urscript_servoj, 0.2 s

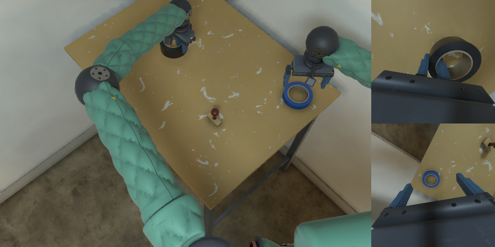R joints 66 29 -61 111 -105 112 -107, 703 -41 252, 0 0 -100, 0 100 0, 110. L joints 91 39 -113 67 100 -70 -14, 963 384 81, 0 0 -100, 65 76 0, 20. Torso joints 777. Camera -6 259 1320, 45 6 -89, 7 -100 -3
servoj([1.1527, 0.5100, -1.0598, 1.9404, -1.8341, 1.9623, -1.8594]) # right
rq_move(0) # right
servoj([1.5961, 0.6852, -1.9703, 1.1772, 1.7384, -1.2200, -0.2446]) # left
rq_move(208) # left
set_torso([0.777])

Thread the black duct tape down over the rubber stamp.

servoj([1.1558, 0.5095, -1.0575, 1.9420, -1.8303, 1.9658, -1.8568]) # right
servoj([1.6372, 0.7124, -2.0072, 1.2719, 1.7342, -1.2053, -0.1839]) # left
rq_move(255) # left
set_torso([0.775])
